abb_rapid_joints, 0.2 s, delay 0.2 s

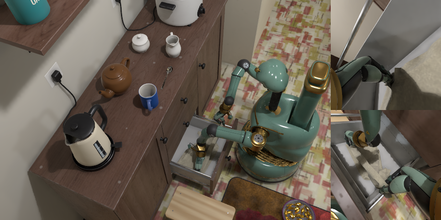R joints 123 4 61 112 98 47 -87, 299 47 282, -40 6 -91, 89 24 -38, 0, tips 12 34 106, 17 41 105, 2 39 106. L joints 96 6 4 82 112 59 -22, 341 328 123, -15 19 -97, 22 -95 -22, 0, tips 12 -36 105, 19 -39 104, 3 -42 107. Torso joints 34. Camera 16 1059 2068, 30 -46 -84, -90 -42 -10
T_ROB_R: MoveAbsJ [122.8,4.0,61.2,112.2,97.6,47.1,-87.5], vmax, fine, tool0;
T_ROB_R: g_MoveTo 0.0;
T_ROB_R: Set_thumb [11.6,34.0,105.9];
T_ROB_R: Set_index [17.3,40.8,105.0];
T_ROB_R: Set_middle [2.4,39.2,106.4];
T_ROB_L: MoveAbsJ [96.4,6.0,4.0,82.3,111.5,58.6,-21.8], vmax, fine, tool0;
T_ROB_L: g_MoveTo 0.0;
T_ROB_L: Set_thumb [11.5,-35.9,105.5];
T_ROB_L: Set_index [18.7,-38.9,104.5];
T_ROB_L: Set_middle [3.4,-42.1,107.3];
Set_torso [33.9];

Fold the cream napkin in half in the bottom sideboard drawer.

T_ROB_R: MoveAbsJ [123.4,7.4,60.9,114.6,98.3,47.2,-88.6], vmax, fine, tool0;
T_ROB_R: Set_thumb [13.8,48.9,101.2];
T_ROB_R: Set_index [16.5,31.6,101.4];
T_ROB_R: Set_middle [3.6,34.0,103.6];
T_ROB_L: Set_thumb [14.0,-50.0,101.1];
T_ROB_L: Set_index [16.7,-31.4,101.6];
T_ROB_L: Set_middle [4.2,-34.9,103.8];
